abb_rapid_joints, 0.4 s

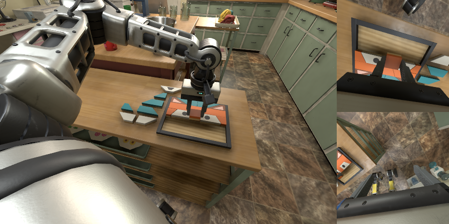R joints 109 40 -79 79 -79 115 -137, 479 -237 314, 0 0 -100, 0 -100 0, 110. L joints 105 45 -112 108 -84 76 -92, 424 184 89, 0 0 -100, -45 89 0, 38. Torso joints 321. Base. Head 39 46. Camera 103 50 436, 54 44 -72, 63 -78 0
T_ROB_R: MoveAbsJ [108.9,40.1,-78.9,79.2,-79.1,115.2,-137.0], vmax, fine, tool0;
T_ROB_R: g_MoveTo 110.0;
T_ROB_L: MoveAbsJ [104.7,44.8,-111.8,108.4,-83.8,76.0,-92.1], vmax, fine, tool0;
T_ROB_L: g_MoveTo 38.2;
Set_torso [321.4];
Set_base [0.0,0.0,0.0];
Set_head [38.9,45.9];

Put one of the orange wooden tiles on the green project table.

T_ROB_L: MoveAbsJ [106.1,52.2,-112.5,110.2,-83.9,77.4,-83.3], vmax, fine, tool0;
T_ROB_L: g_MoveTo 27.2;
Set_head [38.7,45.9];
